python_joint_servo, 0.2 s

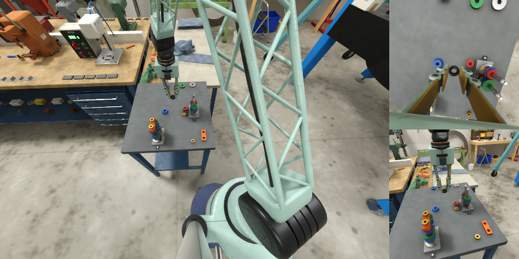R joints -25 40 108 1 31 24, 703 321 165, 2 2 -100, 0 -100 -2, 31. Torso joints 260. Camera 48 207 793, 51 -3 -86, -5 -100 0
arm.servo_j([-0.442, 0.696, 1.886, 0.015, 0.537, 0.427])
arm.gripper.move(0.031)
torso.move(0.260)

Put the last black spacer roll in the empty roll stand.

arm.servo_j([-0.400, 0.642, 1.934, 0.000, 0.563, 0.399])
arm.gripper.move(0.022)
